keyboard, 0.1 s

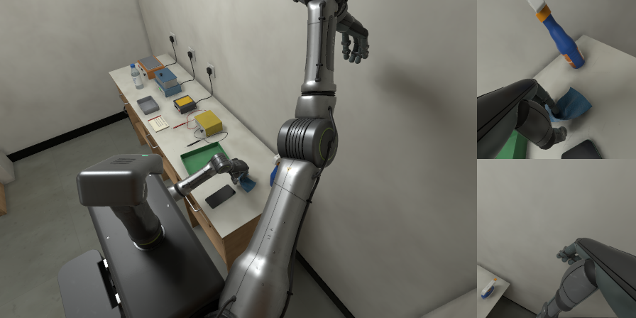R 257 411 731, 0 100 0, 83 0 56, 114, tips 18 -13 147, 25 124 148, 5 125 149, -15 125 145, -33 123 122. L -31 1156 890, -9 99 7, -77 -3 -64, 18, tips 18 -31 148, 18 -81 149, 8 -52 88, -12 -48 78, -25 -47 71. Camera 2038, -2 74 67, 100 3 0

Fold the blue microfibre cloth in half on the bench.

L> a4 r1 w4 i1 j2
